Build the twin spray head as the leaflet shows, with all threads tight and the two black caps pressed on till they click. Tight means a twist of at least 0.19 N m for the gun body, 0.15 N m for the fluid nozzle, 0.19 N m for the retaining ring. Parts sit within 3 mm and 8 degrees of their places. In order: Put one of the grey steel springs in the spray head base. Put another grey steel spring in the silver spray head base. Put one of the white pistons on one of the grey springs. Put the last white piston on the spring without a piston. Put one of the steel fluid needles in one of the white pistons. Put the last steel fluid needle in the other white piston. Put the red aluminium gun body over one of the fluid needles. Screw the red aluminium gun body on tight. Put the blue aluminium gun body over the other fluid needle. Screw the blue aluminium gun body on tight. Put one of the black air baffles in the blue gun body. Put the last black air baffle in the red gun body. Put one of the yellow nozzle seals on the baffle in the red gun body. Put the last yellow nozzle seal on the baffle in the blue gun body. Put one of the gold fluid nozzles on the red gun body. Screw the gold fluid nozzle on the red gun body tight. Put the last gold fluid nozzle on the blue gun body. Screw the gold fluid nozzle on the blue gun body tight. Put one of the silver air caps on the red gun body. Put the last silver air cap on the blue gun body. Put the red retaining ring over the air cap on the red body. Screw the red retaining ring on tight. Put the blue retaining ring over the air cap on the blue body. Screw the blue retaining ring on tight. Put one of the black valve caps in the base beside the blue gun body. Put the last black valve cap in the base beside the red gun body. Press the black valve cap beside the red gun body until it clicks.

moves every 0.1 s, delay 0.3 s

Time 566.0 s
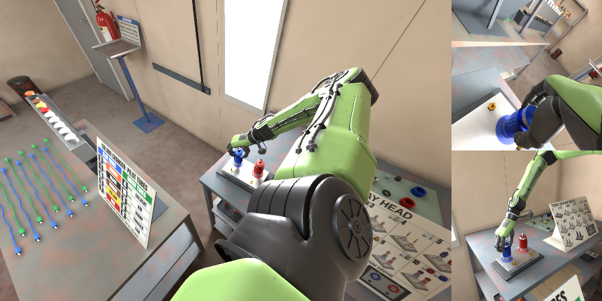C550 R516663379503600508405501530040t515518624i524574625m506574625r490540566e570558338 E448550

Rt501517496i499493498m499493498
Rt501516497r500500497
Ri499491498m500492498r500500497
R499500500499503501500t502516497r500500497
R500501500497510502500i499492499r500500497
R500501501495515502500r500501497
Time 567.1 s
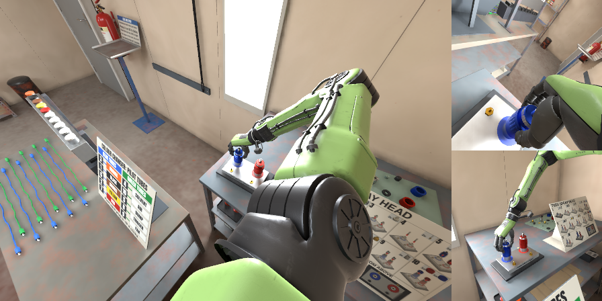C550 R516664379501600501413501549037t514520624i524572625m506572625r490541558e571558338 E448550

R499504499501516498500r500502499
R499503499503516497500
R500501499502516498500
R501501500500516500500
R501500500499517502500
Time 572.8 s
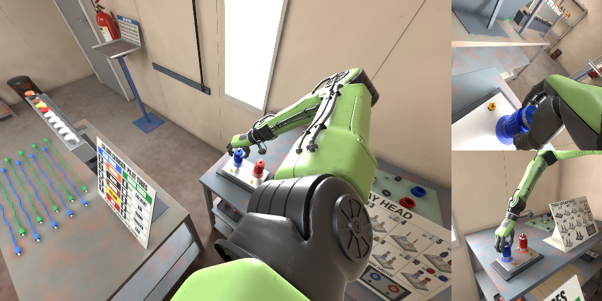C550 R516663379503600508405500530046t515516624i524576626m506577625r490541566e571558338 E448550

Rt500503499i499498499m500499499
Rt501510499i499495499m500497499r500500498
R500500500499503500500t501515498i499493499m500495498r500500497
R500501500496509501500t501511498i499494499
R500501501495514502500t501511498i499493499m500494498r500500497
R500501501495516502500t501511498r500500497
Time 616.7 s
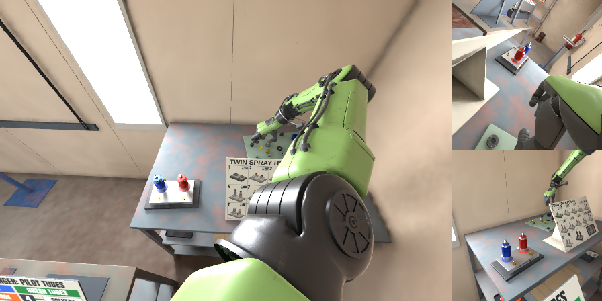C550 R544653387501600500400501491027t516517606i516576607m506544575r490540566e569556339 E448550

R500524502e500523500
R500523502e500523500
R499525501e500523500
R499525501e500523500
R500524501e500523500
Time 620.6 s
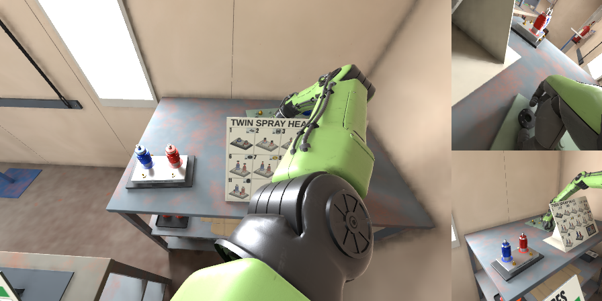C550 R544652387501600500400501491027t516517606i516576607m506544575r490540566e568557339 E448550

hold
R500502499
Ri499501501
R500503500
hold
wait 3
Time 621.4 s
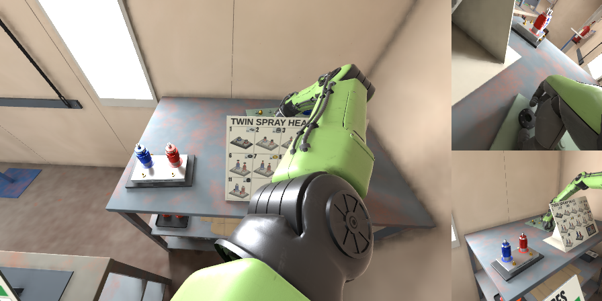C550 R544651388500600500400500491027t516518606i516576607m506544575r490540566e568556340 E448550

R500502499
R500501499
Ri499501502
hold
Rt500499501i499502502
Rt500499500
hold
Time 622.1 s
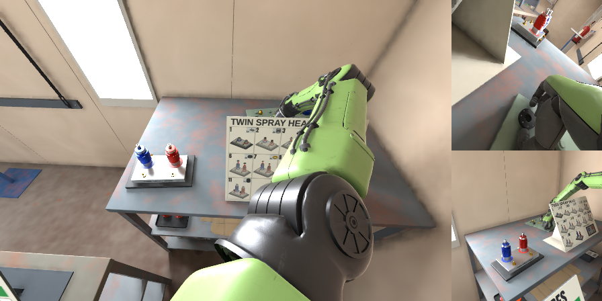C550 R544651387500600500400500491027t516517606i516576607m506544575r490540566e568557339 E448550

Rt501505500i501496501
Ri501495500
Ri501495500
Rt500503500i500495500
Ri500495500
Ri500495500
Rt501503500i501495501
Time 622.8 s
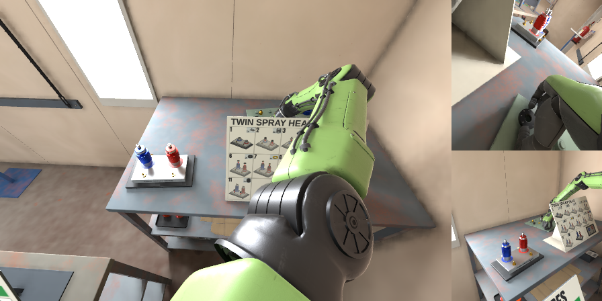C550 R544651387500600499400500491021t517521607i517572607m506544575r490540566e569557339 E448550

Rt500500499i500499500
R500496500t500503499i500498499m500500497r500500498e500494500
R501489500r500500497e500487500
R500483499t500504499i500496499m500500497e500482500
R500485499i501495499m500500497r500500497e500484500
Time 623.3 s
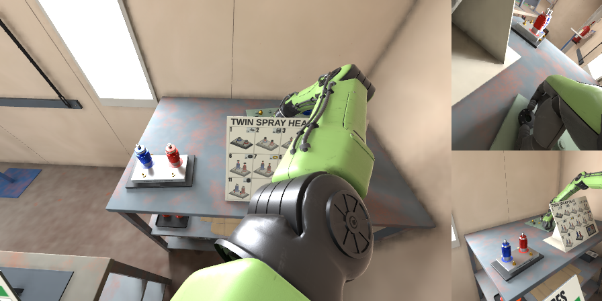C550 R544652387500600499400500491017t517523606i517567608m506544574r490540566e568557339 E448550

R500492499t500503499m500500497r500500497e500491500
Rm500500497e500498500
Rm500500497r500501497
hold
Rm500500497r500501498
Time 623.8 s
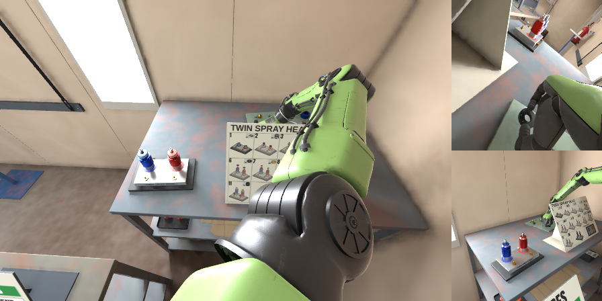C550 R544652387501600500400501491016t517525607i517567608m506544569r490540561e568557339 E448550

hold
R499497500m500501498r500501498e500496500
R499492500e500492500
R500487500e500486500
R500482499e500482500
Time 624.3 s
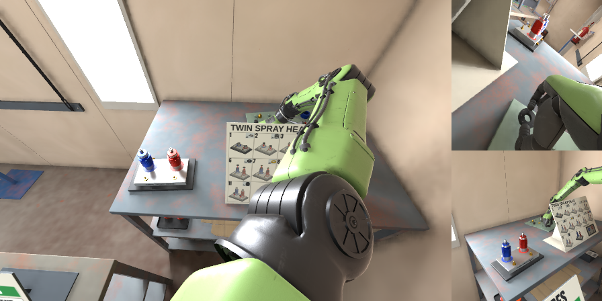C550 R544652387500600499400500491016t517525607i518567608m506544565r490542558e568557339 E448550

R500477499e500479500
R500473499e499476501
R500472499e499476501
R500474499e499477500
R500474499e499477500
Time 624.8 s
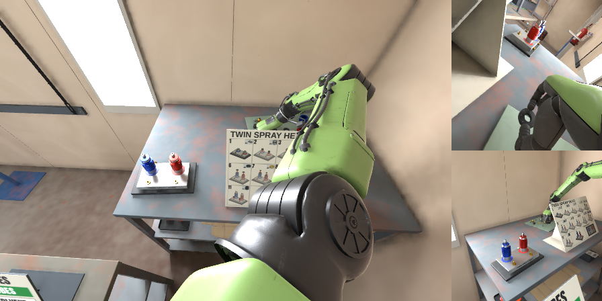C550 R544651387500600499400500491016t517525607i518567608m506545564r490542557e568558339 E448550

R500475499e500477500
R499474499e499477500
R499475498e499477500
R500475498e500477500
R500476498e500477500
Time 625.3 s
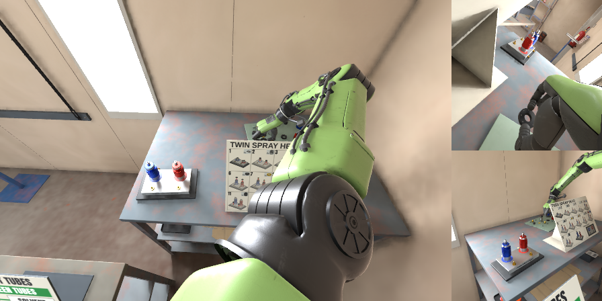C550 R544651387500600499400500490016t517525607i517567608m506545564r490542557e568556339 E448550

R500476499e500477500
R500475499e499477500
R500475499e500477500
R500475498e500477500
R499476498e500477500
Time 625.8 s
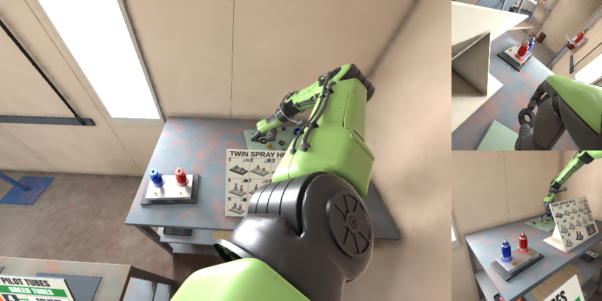C550 R544651387500600499400500490016t517525607i518567608m506545564r490542557e568558339 E448550

R499476499e500477500
R500475499e500477500
R500475499e500477500
R500478499e500477500
R500482499e501478499
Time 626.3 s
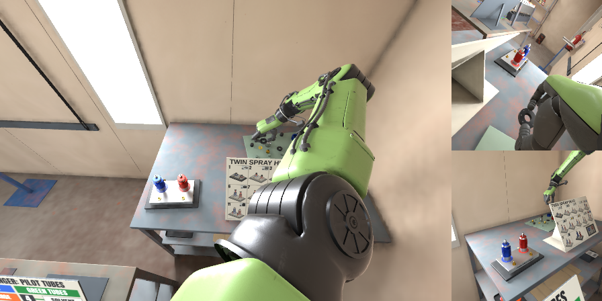C550 R544651387500600499400500491016t517525607i517567608m506545564r490542557e568558339 E448550

R500487499e501485500
Re500492500
hold
hold
hold
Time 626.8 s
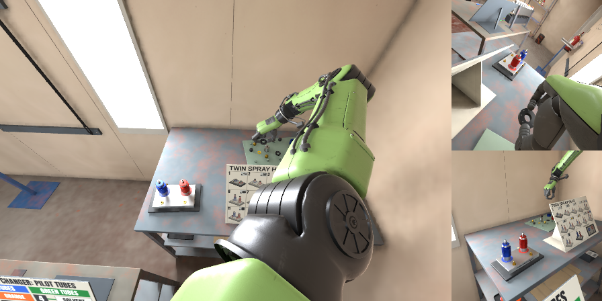C550 R544652387500600500400500491016t517525607i517567608m506545564r490542557e568557339 E448550

hold
hold
B500500504
B500500513
B500500527
R498499500 B500500541
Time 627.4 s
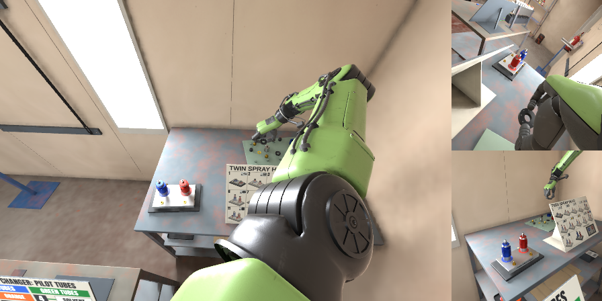C550 R544652387501600499400500491016t517525607i517567608m506545564r490542557e568557339 E448550

R497499500 B500500553
R497499500 B500500563
R498499500501499499500 B500500571
R498499499 B500500576
B500500579
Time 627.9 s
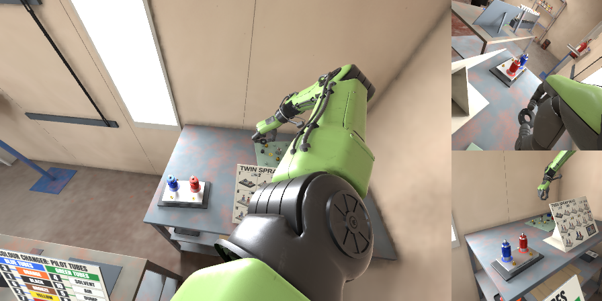C550 R544652387500600499400500491016t517525607i518567608m506545564r490542557e568557339 E448550

B500500579
B500500576
B500500572
B500500565
B500500555
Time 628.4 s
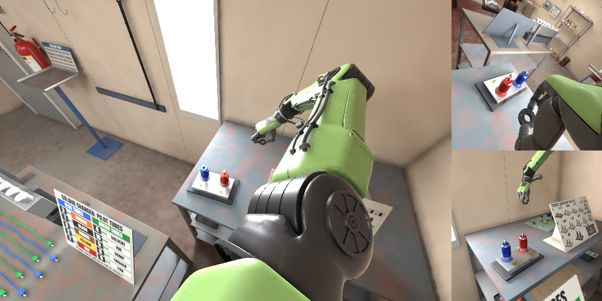C550 R543652387501600500401501490016t517525607i518567608m506545564r490542557e568556339 E448550

R501500500 B500500545
B500500532
R502500499500501501500 B500500518
hold
R503500499
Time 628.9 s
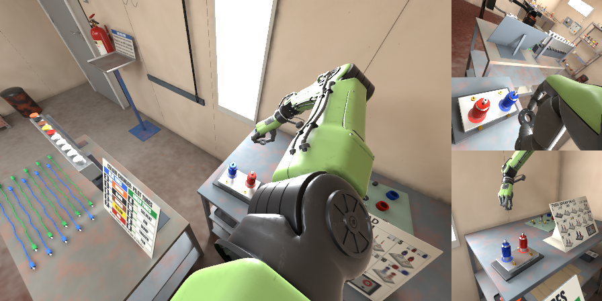C550 R544652387501600500401501490016t517525607i518567608m506545564r490542557e568556339 E448550

hold
R500499500
hold
hold
hold
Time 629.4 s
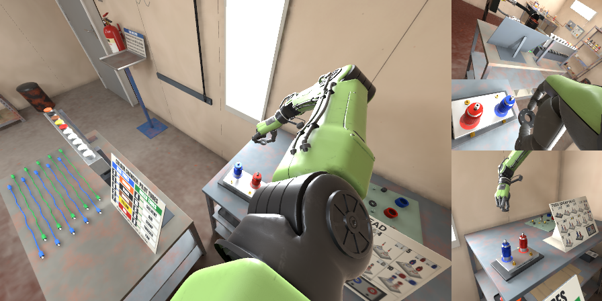C550 R544652387500600500400500491016t517525607i518567608m506545564r490542557e568557339 E448550

hold
R498502499500502500500
R495504499500504499500
R492507499500506499500
R490509500500508499500
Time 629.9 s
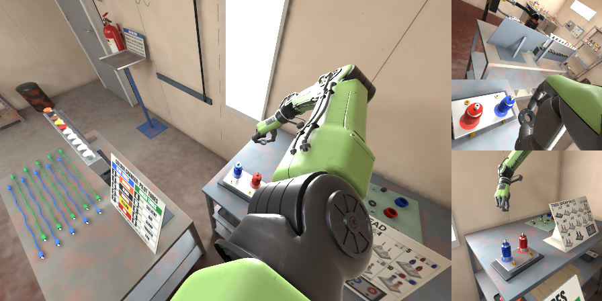C550 R544652387500600500400500491016t517525607i518567608m506545564r490542557e568557339 E448550

R487511498500509499500
R486511498500510499500i501494497
R485511498500511499500
R485510497500512499500
R485510497500512499500
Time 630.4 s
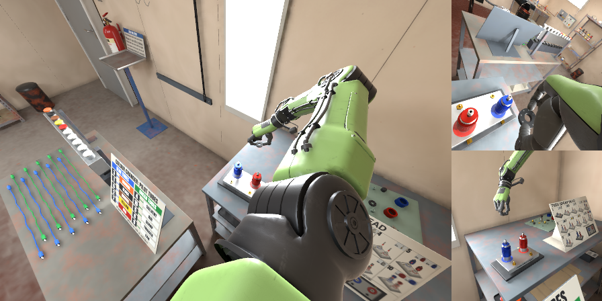C550 R539657386502600500400502504016t517525607i518567608m506545564r490542557e569557339 E448550

R485509497501512500500
R485508496501512500500
R486507495500511500500
R486506495500511500500
R485505495501511501500
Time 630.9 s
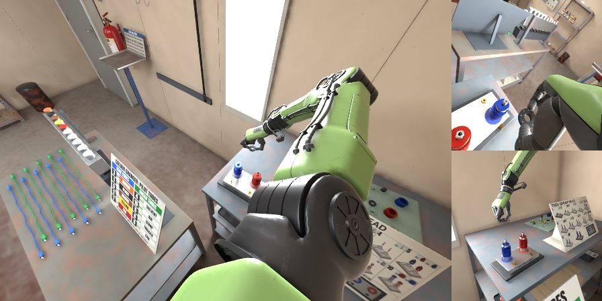C550 R532662385503600499403504525016t517525607i518567608m506545564r490542557e570558338 E448550

R485504494501512501500
R486504493500512501500
R486502494500512501500
R487501495501511501500
R488500495501510501500
